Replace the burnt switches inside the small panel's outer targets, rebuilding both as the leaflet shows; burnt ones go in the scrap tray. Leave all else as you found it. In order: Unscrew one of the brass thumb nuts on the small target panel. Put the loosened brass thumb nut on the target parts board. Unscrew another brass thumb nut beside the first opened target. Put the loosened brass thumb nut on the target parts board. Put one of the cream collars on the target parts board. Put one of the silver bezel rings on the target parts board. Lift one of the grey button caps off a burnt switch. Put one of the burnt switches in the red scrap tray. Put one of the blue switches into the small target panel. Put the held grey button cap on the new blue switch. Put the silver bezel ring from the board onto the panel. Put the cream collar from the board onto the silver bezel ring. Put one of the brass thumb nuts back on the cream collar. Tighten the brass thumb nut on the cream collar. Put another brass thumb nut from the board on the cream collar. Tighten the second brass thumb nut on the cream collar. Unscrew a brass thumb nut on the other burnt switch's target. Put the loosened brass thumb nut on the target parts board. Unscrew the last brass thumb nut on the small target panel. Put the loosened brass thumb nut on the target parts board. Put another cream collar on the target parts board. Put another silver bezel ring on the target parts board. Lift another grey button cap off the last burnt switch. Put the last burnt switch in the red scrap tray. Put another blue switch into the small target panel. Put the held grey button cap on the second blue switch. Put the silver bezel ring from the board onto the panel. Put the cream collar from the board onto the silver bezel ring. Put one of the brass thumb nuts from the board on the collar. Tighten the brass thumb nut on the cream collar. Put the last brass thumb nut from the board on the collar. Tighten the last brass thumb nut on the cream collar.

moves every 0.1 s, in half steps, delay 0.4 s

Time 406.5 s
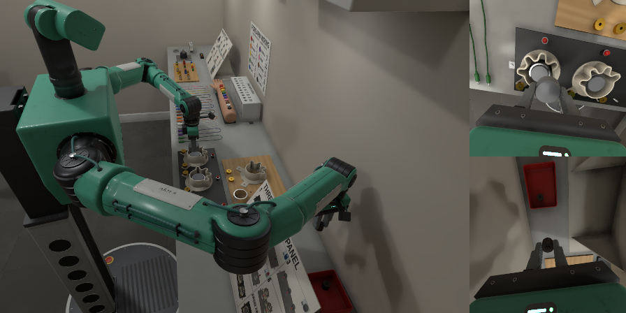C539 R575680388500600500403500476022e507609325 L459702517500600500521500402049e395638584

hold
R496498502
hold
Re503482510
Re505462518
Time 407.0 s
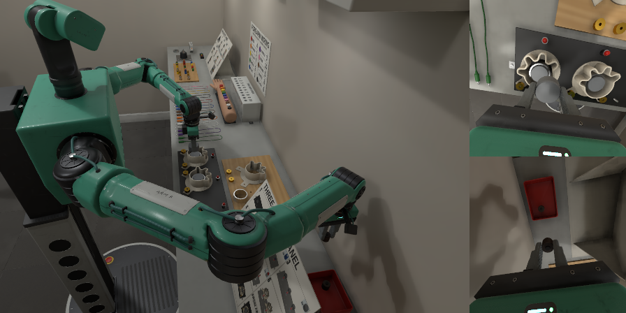C539 R577680382500600500402500478022e506608324 L459703517500600500521500402049e395638584

Re505454522
Re506456524
Re505456527
Re504456529
Re505458531
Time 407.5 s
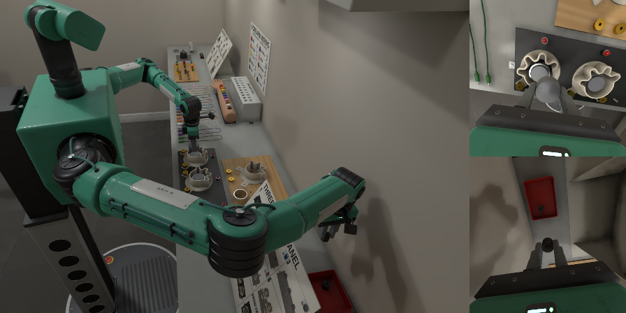C539 R577681383500600500402500478022e506604325 L459703517500600500521500402049e395638584

Re505458536
Re505466531
hold
hold
hold
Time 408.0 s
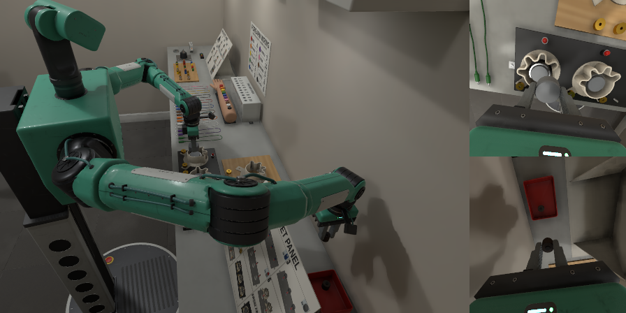C539 R577680383500600500402500478022e506589332 L459702517500600500521500402049e395638584

hold
hold
R501500488e502516495
R505504475e500528482
R507512461e500538473
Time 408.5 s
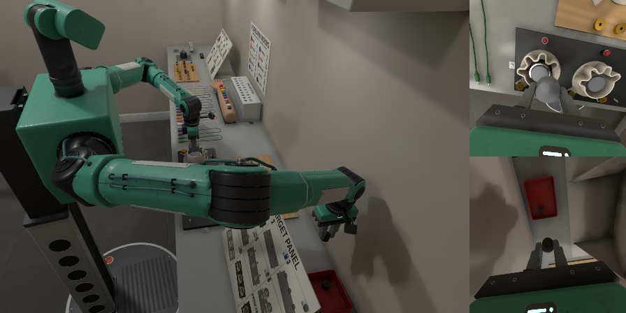C539 R577680382500600500402500478022e506587334 L459703517500600500521500402049e395638584

R506518452e498540470
R510522441e494548467
R517524433e494556467
R518532430e496562471
R516544435e495558478
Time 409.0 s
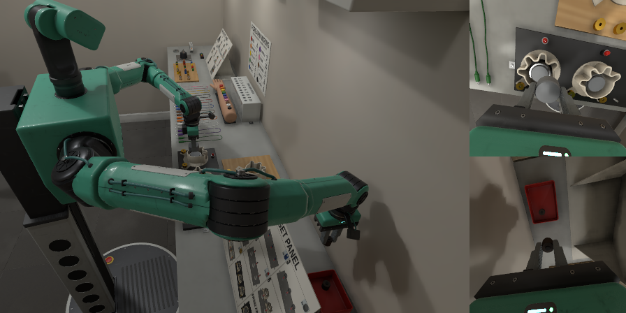C539 R578682377500600500402500478022e505594327 L459702517500600500521500402049e395638584

R509558452e503550494
R505566470
R502562486
R499552494
R499536498
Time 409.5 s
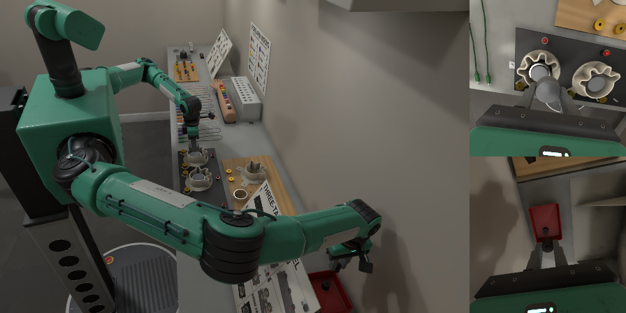C539 R582691361499600500402499478022e503606320 L459703517500600500521500402049e395638584

R497526499
hold
hold
hold
R497498499
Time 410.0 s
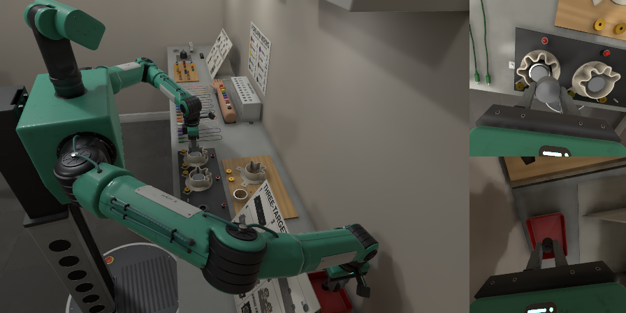C539 R584707356500600500402500478022e505614322 L459703517500600500521500402049e395638584

hold
R496498502
hold
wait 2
Re506492512
Re510480520
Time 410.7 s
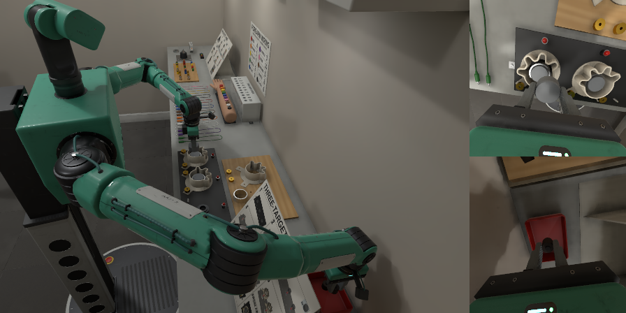C539 R583708356500600500402500478022e505615322 L459703517500600500521500402049e395638584

Re513474525
Re512470528
Re513470529
Re514474531
Re511476530
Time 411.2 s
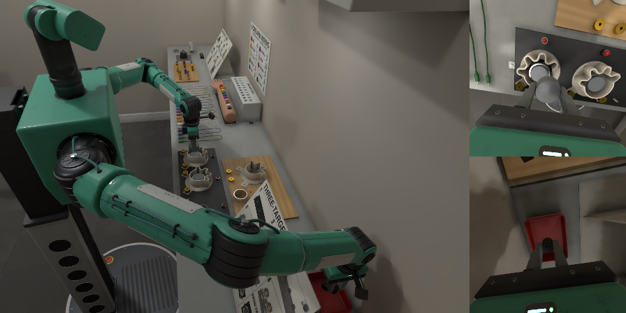C539 R583708356500600500402500478022e506611324 L459703517500600500521500402049e395638584

hold
hold
hold
R498512501e503522501
R499530503e505540502
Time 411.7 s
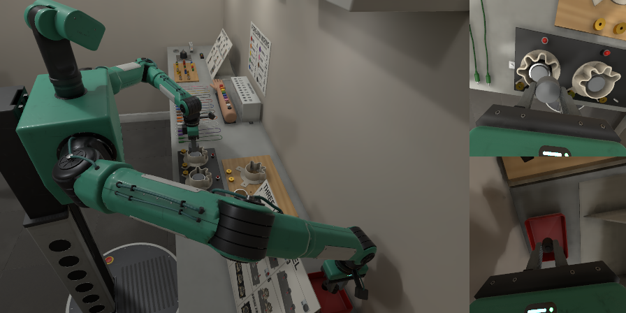C539 R583708356500600500402500478022e508604329 L459703517500600500521500402049e395638584

R498544501e504552500
R497550499e504558498
R499546498e502554499
R497536499e502544504 Le502500499
R497516499e502524504
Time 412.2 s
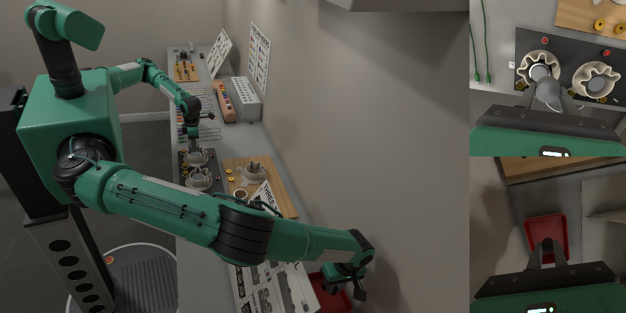C539 R583712357500600500402500478022e508607329 L459703517500600500521500402049e395638584

Re502512504
R498496501
hold
hold
R498498501e507494514
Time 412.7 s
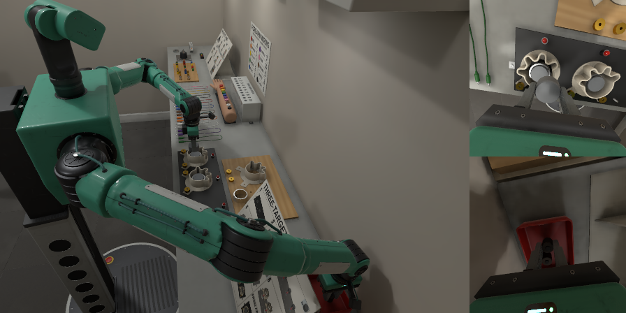C539 R584722357500600500402500478022e508618328 L459703517500600500521500402049e395638584

Re512482523
Re513478529 Le502502499
Re513480529
Re512486528
hold
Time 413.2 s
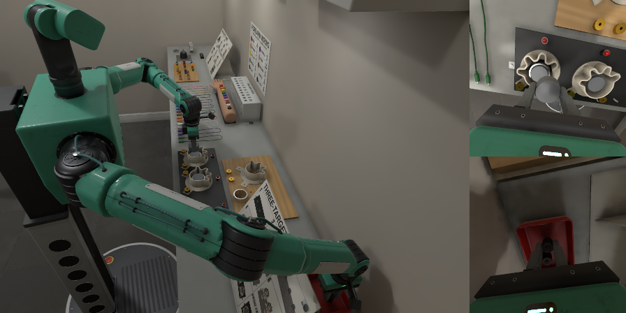C539 R584722357500600500402500478022e509618329 L459703517500600500521500402049e395638584

hold
hold
hold
R496502500
R496506500e503518501
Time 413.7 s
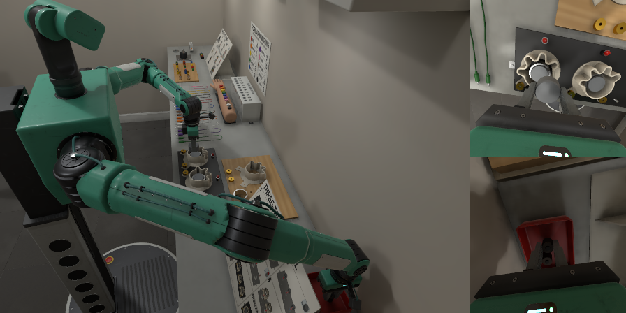C539 R584722357500600500402500478022e511612334 L459703517500600500521500402049e395638584

R496510502e502524499
R498510501e500522500
hold
hold
hold
hold
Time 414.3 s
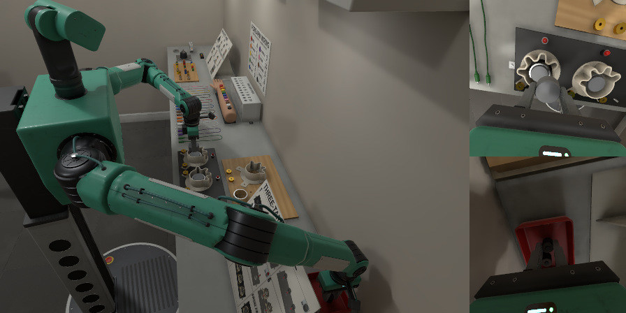C539 R583723357500600500402500478022e511614333 L459703517500600500521500402049e395639584

R496498500500500500516
hold
hold
hold
hold
hold
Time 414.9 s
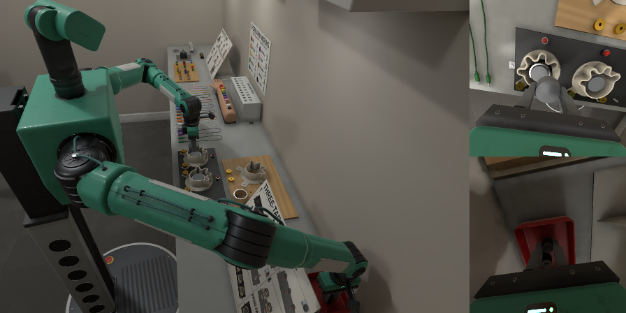C539 R583724357500600500402500478024e510615333 L459703517500600500521500402049e395639584

R498480501e500502496
R498462501e493498481
R495446498e487492471
R492436497e482490465
R495418496e480492461
R496406497e480484465
R497400499e485474476
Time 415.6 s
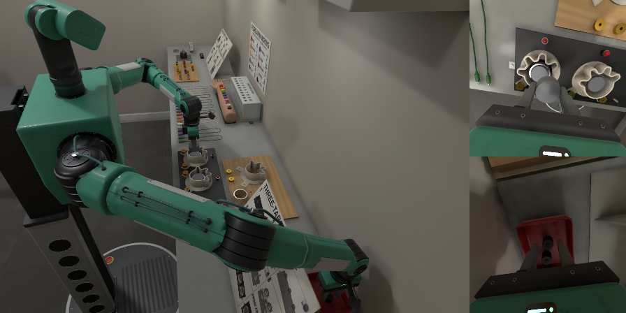C539 R583721357500600500402500478038e509614330 L459702517500600500521500402049e395638584

R496404502e489466488
R495412516
R492416533
R483438558500496500500
R474462579500490500500
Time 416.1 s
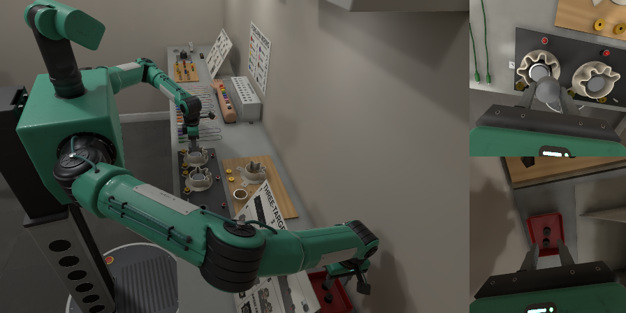C539 R583699356500600500402500478038e503609320 L459702517500600500521500402049e395638584

R472482589500480500500
R475494590500470500500
R479500585500464500500e523492544
R480500578500462500500
R480498574500462500500
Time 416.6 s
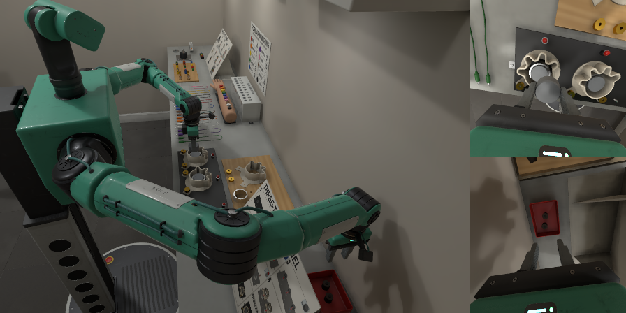C539 R579681370500600500404500473038e503601322 L459702517500600500521500402049e395639584

R480498569501464502500
R482496566501464502500
R484496565500462500500
R484498560500462500500
R485498562502462499500e516498544
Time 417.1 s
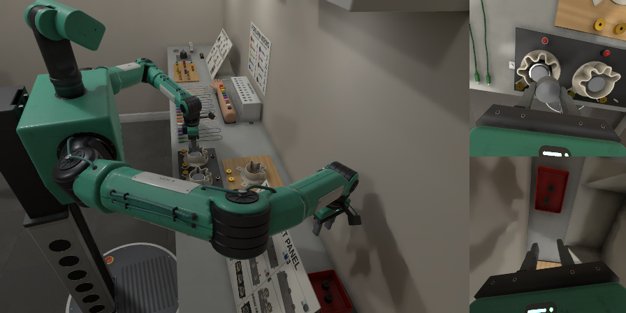C539 R574681390500600500416500446038e507599329 L459703517500600500521500402049e395639584

R486496559502464499500
R484496556500464500500
R484496556500464500500
R486496559500462500500
R487498557500462500500
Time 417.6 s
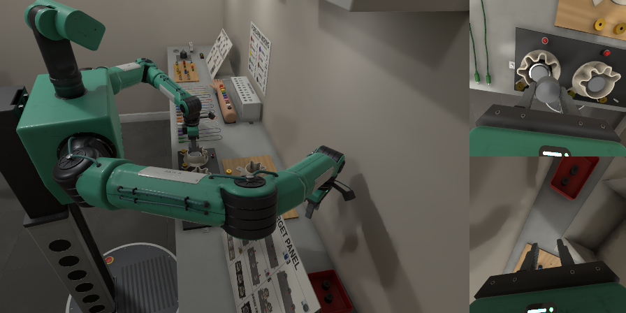C539 R570681407500600500439500420038e511599339 L459703517500600500521500402049e395638584

R486498555500464500500
R484498556502464499500
R483498558502464499500
R484498560500464500500e508504554
R485498562500462500500e507502557
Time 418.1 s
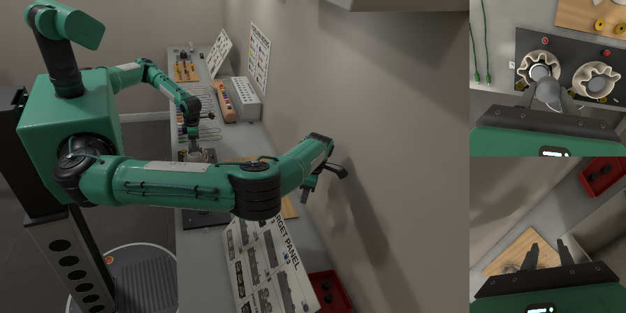C539 R566680425499600500474500404038e515600352 L459703518500600500521500402049e395638584

R482498566502462499500
R476502567502464499500
R465506563500464500500
R453508554500462500500
R434516537500462500500
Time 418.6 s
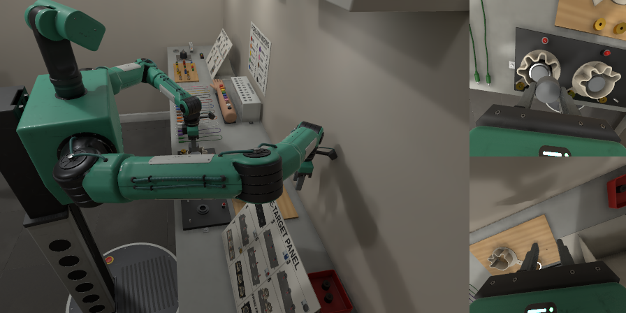C539 R563680441500600500508500400038e517601364 L459702518500600500521500402049e395638584

R418526520502466499500
R425544507502476499500
R442560501500488500500e503520505
R465566498
R486560498
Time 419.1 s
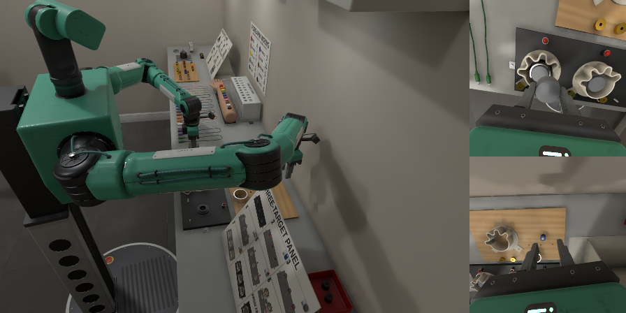C539 R552683455499600500538500408038e517602371 L459703518500600500521500402049e395638584

R495548498
R498534496
R500516496
R499504498
hold
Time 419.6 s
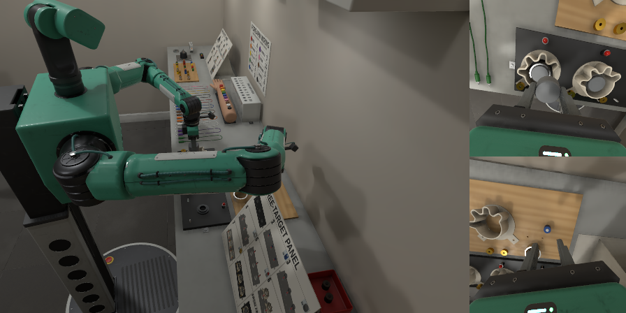C539 R540698456500600500549500413038e518608372 L459703518500600500521500402049e395638584

hold
hold
hold
R500496496
hold
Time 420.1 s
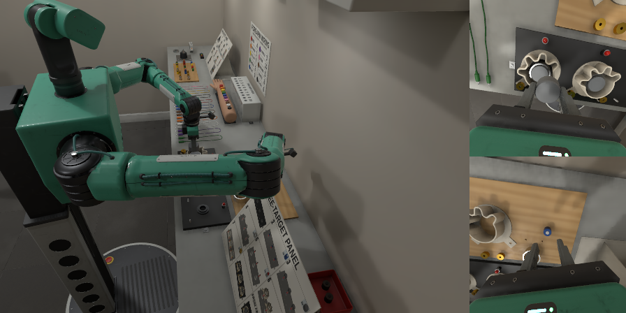C539 R540702456500600500549500413038e518611373 L459703518500600500521500402049e394638584

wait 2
Re498486510
Re496458527
R499498498500498500500e491440539
Re487436545
Re485440549
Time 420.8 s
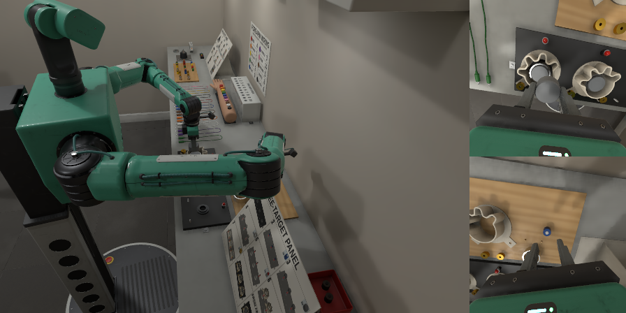C539 R540702456500600500549500413038e518610372 L459703518500600500521500402049e394638584

Re483442549
Re480450553
Re479454554
Re481470541
hold
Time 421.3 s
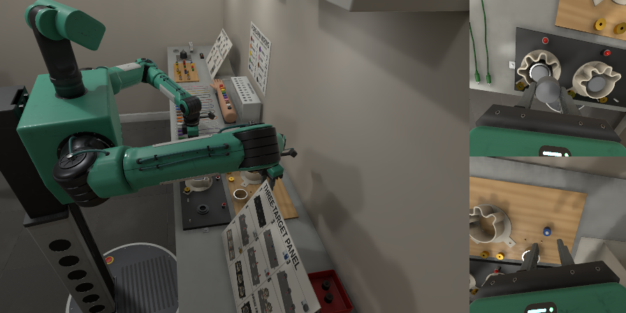C539 R540702456500600500549500413038e514592384 L459703518500600500521500402049e395638584

hold
hold
hold
R497528499e514536497
R498560501e522570491
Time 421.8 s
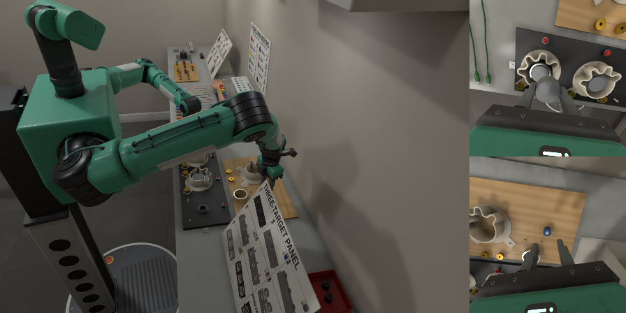C539 R540702456500600500549500413038e511585392 L459703518500600500521500402049e395639584

R499578498e525590487
R501572497e520586487
R499542498e511554492
hold
R497498499
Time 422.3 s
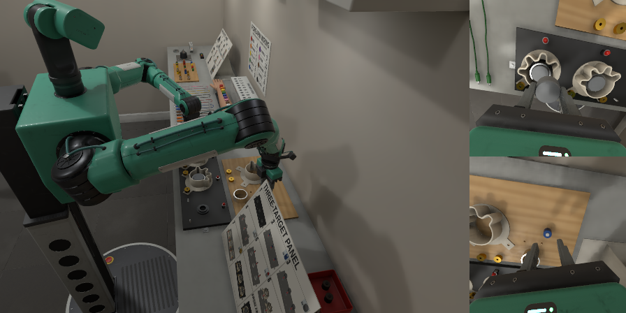C539 R540708456500600500549500413038e513591391 L459703518500600500521500402049e394638584

hold
R499500498
R499506498
R499512498e503524496
R499514498e505532493
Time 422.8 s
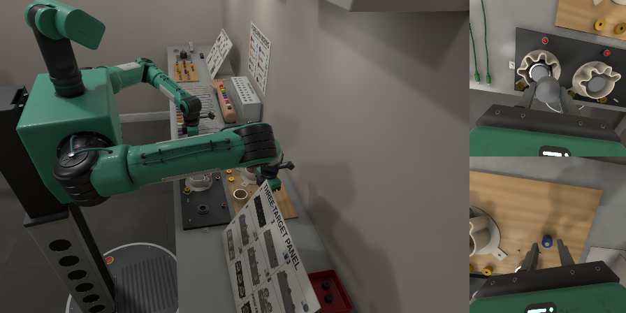C539 R540718456500600500549500413038e516602389 L459703518500600500521500402049e394638584

R499514498e505532493
R501508497
hold
hold
R497498499
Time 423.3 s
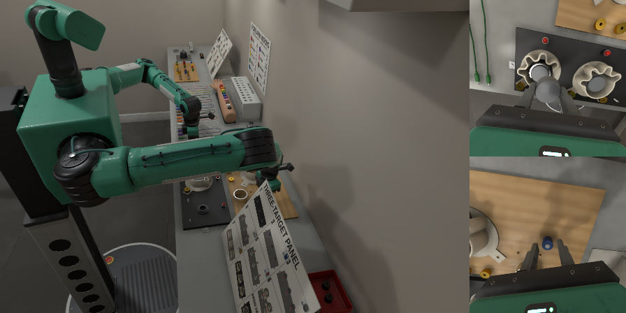C539 R540721456500600500549500413038e516606388 L459703518500600500521500402049e395639584

hold
hold
R499498498500500500462
hold
hold
hold
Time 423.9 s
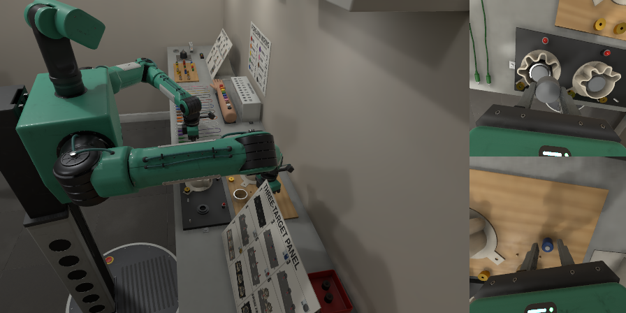C539 R540722456500600500549500413038e517608388 L459703518500600500521500402049e394638584

R498498496
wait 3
R499484498e502506486
R499466498e504506473
R498448496e505502466
R496436497e504500460
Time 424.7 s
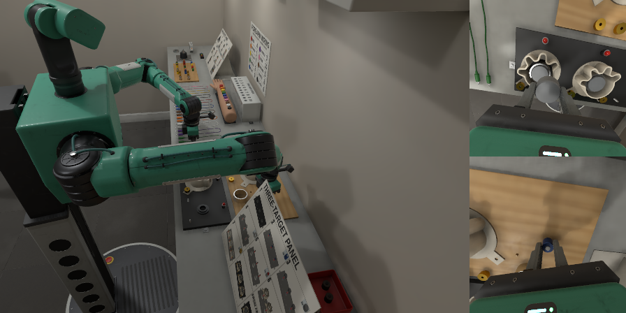C539 R540722456500600500549500413022e517608388 L459703518500600500521500402049e394638584

R481428494e503492458
R461428491
R436450486
R414478482
R403496478
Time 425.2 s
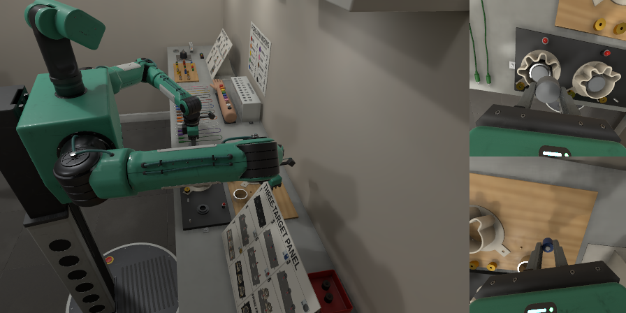C539 R540711456500600500549500413022e518606378 L459703518500600500521500402049e394638584

R402500477e495480491
R405502477e496482497
R403502478e498486501
R404500480e498488505
R403502478e498492510
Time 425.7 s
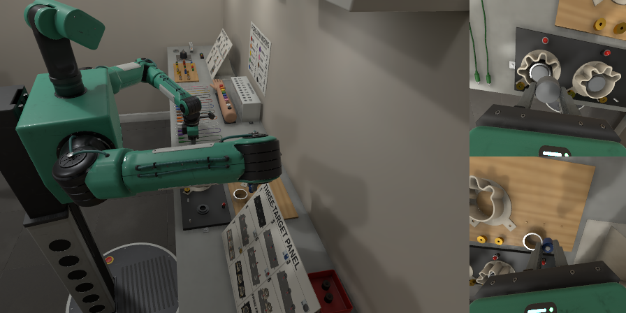C539 R522702453500600500549500413022e517599373 L459703518500600500521500402049e394638584

R405502477e498494513
R407502476e498496517
R415514479e501508524 Le503494501
R428528483
R453546488e508548520
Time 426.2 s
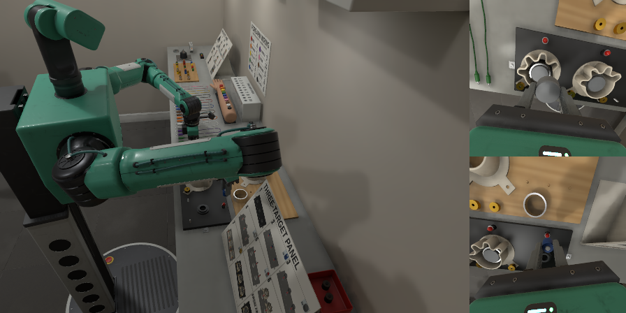C539 R497703447500600500549500413022e516595373 L459703518500600500521500402049e395638584

R481554494e512572498
R494548497e510566493
R499534498
R499516498
R497504499
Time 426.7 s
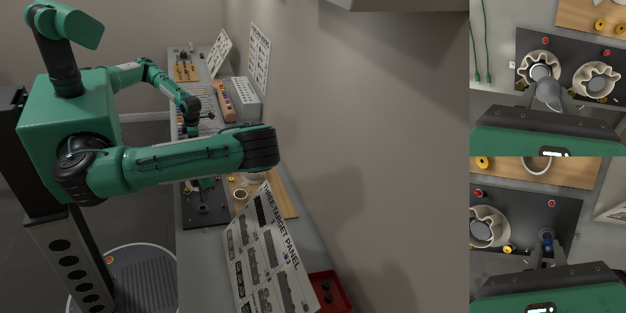C539 R477709443500600500549500413022e516599379 L459703518500600500521500402049e395638584

hold
hold
hold
hold
R502498499
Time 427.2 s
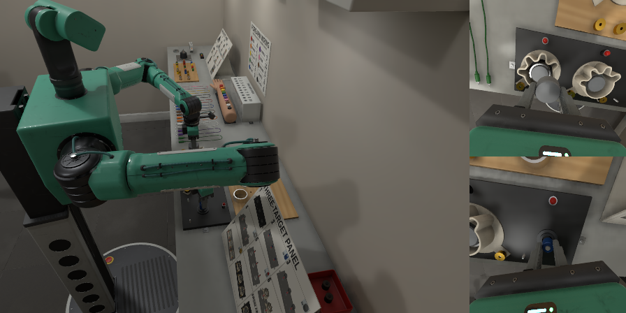C539 R476717443500600500549500413022e518608379 L459703518500600500521500402049e395638584

hold
hold
hold
R497500499
R498500501
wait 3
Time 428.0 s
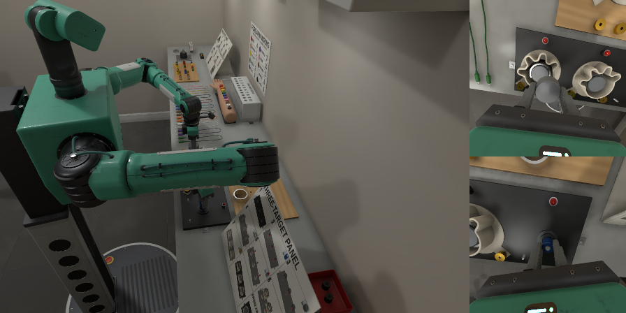C539 R477717443500600500549500413022e518608379 L459703518500600500521500402049e395638584

R498504496
R498508496
R498512496
R501510497
R499506498
hold
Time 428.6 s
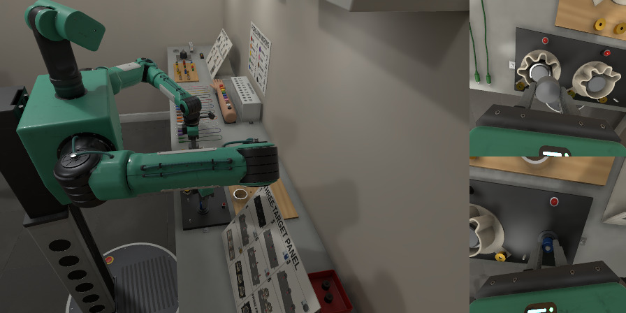C539 R476718443500600500549500413022e518609379 L459703518500600500521500402049e395638584

R498500496
hold
hold
hold
R499502498
